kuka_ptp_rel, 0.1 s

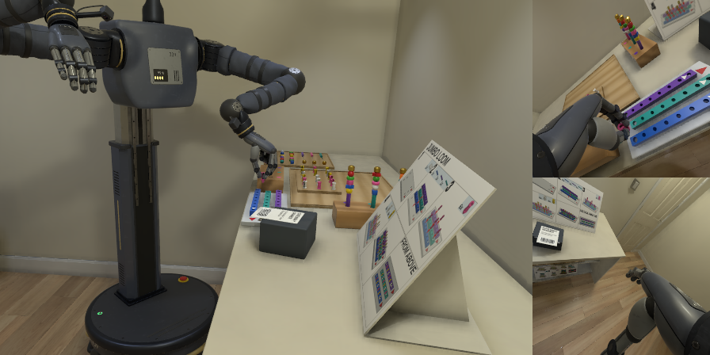R joints 68 97 -48 130 78 -77 46, 415 -400 351, 0 0 -100, 98 -18 0, 96, tips 15 -30 113, 21 123 113, 4 124 114, -13 124 110, -29 118 91. L joints 76 29 -107 115 42 -101 135, 458 130 87, 0 0 -100, -73 -68 0, 2, tips 15 -38 124, 23 -54 125, 6 -56 125, -10 -42 56, -22 -42 51. Torso joints 749. Base. Camera 1311 -761 410, -66 70 -26, 72 69 4

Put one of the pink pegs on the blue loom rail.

R: PTP_REL {A1 0.02, A2 -0.06, A3 0.05, A4 0.00, A5 0.00, A6 -0.10, A7 0.03}
L: PTP_REL {A1 -1.02, A2 -1.12, A3 0.22, A4 -1.83, A5 0.04, A6 -0.30, A7 1.08}
L: GRIP(0.0)
